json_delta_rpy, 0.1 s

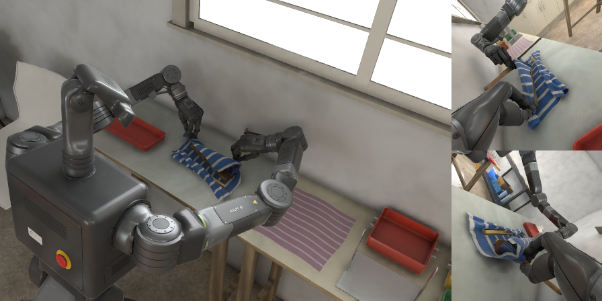R 615 -79 839, 11 47 -87, -49 79 36, 3, tips 15 37 123, 22 56 125, 6 54 125, -10 43 56, -22 41 51. L 620 146 828, 0 -6 -100, 10 99 -6, 0, tips 13 -45 124, 25 -51 126, 7 -54 127, -10 -43 56, -22 -42 51. Base. Camera -319 -608 1757, 65 41 -64, 58 -81 7

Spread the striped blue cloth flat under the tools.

{"right": {"position": {"x": 1.0, "y": -0.9, "z": 0.2}, "grip": 0.00}}
